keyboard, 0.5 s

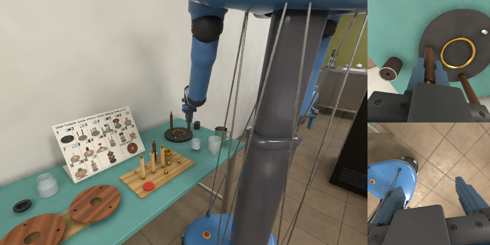R 725 488 1037, 0 100 0, 100 0 8, 94. L 44 548 1257, 0 100 0, -96 0 -29, 19. Base. Camera 662, 0 41 91, 100 -1 0

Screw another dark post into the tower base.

L> w1 z15
